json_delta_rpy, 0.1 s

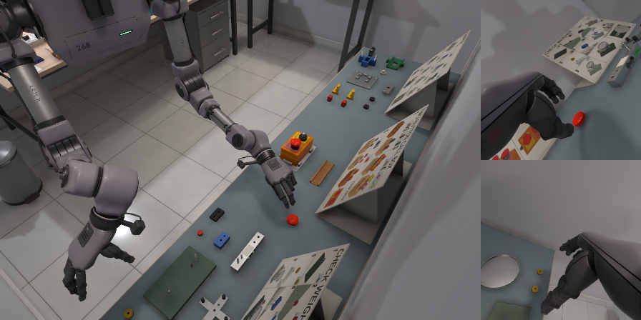R 562 -289 1038, 11 -1 -99, 5 -100 2, 96, tips 15 -12 123, 26 105 124, 5 106 125, -16 106 122, -40 102 103. L 580 249 870, 61 3 -79, -77 27 -58, 52, tips 15 -14 124, 23 -80 125, 5 -80 125, -11 -40 66, -27 -38 59. Base. Camera 988 -228 1720, -55 41 -73, 62 79 -2

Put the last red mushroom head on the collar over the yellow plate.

{"left": {"position": {"x": 7.5, "y": -0.9, "z": -2.3}, "rotation": {"roll": -0.4, "pitch": 5.5, "yaw": -0.1}}}
